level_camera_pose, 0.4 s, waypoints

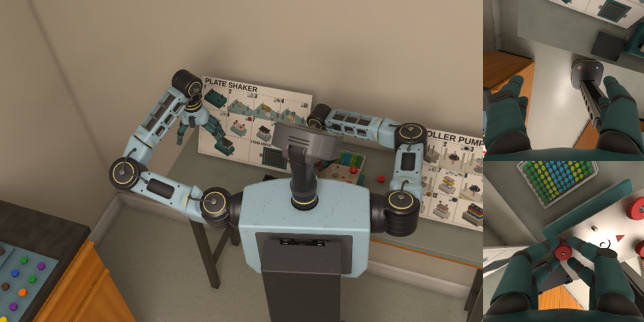R 85 1536 1317, 0 100 0, 61 0 -79, 10, tips 18 -13 131, 19 14 131, -19 14 131, -19 -13 131. L -288 1294 1255, 0 100 0, 99 0 -13, 112, tips 19 66 131, 19 -66 131, -19 -66 131, -19 66 131. Base. Camera 1638, -9 75 66, 99 12 0
R521884579500600500561500421010t500500500i500500500m500500500r500500500 L428823564500600500599500487112t500500500i500500500m500500500r500500500 B500500500

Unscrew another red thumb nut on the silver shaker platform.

R521884579500600500462500408011r500499501
